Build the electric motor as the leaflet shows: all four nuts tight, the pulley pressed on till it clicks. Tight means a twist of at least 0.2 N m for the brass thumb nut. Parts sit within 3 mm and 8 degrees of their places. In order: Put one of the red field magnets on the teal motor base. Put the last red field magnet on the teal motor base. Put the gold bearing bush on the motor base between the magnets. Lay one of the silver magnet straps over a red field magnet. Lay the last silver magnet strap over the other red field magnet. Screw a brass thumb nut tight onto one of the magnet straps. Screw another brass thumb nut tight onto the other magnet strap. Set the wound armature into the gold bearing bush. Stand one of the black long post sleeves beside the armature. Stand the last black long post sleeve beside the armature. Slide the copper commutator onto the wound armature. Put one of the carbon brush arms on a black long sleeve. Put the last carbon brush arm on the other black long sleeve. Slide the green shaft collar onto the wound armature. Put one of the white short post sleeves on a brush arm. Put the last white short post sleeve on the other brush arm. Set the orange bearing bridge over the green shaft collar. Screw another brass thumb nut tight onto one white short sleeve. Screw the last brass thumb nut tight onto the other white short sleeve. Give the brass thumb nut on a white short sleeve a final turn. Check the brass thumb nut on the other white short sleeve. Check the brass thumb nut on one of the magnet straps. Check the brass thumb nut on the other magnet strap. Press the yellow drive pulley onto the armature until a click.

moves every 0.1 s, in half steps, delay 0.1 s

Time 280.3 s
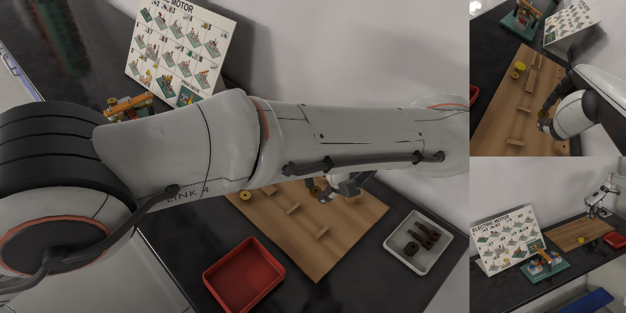C547 R538629351499600504452496588007t520544677i523584678m509561594r487558583l470558575e467545285

R399466578500488500500
R396468578502486501500m500501497r500502498l500501499
R400470576501484503500
R399472578501484503500t504521494m500502499r500502499
R397472579500484500500
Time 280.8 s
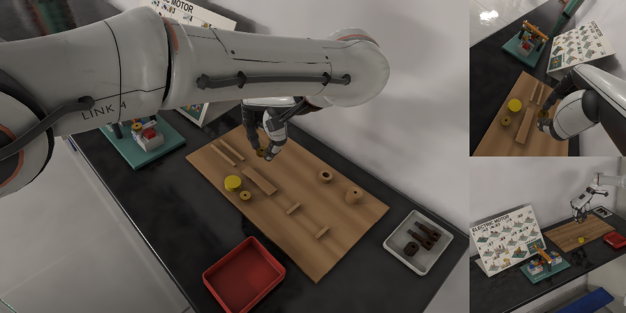C547 R511620372499600503441497581008t520545677i523584678m509563589r486560580l469560572e452534292

R396470578502484501500
R399470578502484501500
R399470578501486503500
R399472578501486503500
R400472576502486501500
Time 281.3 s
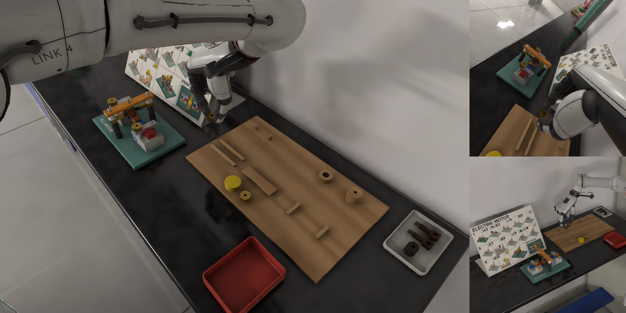C547 R484613394499600502430497571008t521545677i523584678m509564589r486560580l469560572e441530299

R400472576502486501500
R401472574502486501500
R400476576502488501500
R401484577502490501500
R401496577503490502500
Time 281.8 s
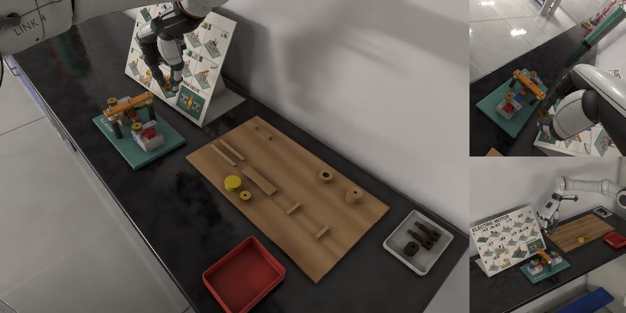C547 R456606415498600501421498562008t521545677i523584678m509564589r486560580l469560572e432532309

R420520563503492502500
R441540545503494502500
R469548523
R490544505t505521494r499501499
R502524497
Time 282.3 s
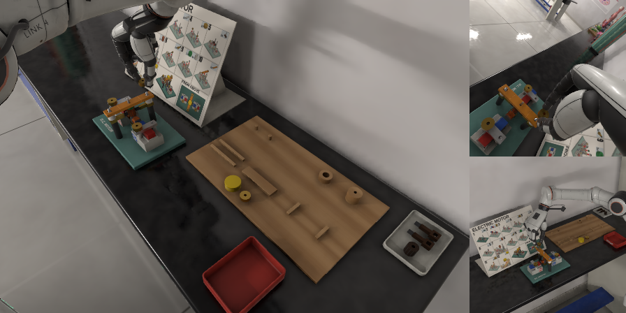C547 R439615429498600501418497557008t521545677i523585678m509564589r486560580l469560572e427538320

R505506496503500499500
hold
hold
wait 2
R502498497
R505498496
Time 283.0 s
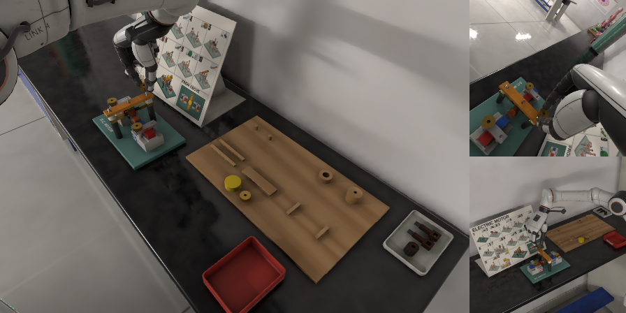C547 R439617428498600502418497557008t522545677i523585678m509564589r485561579l469560572e428538319

hold
hold
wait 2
R499502497499500502500
R499504497
R499506497
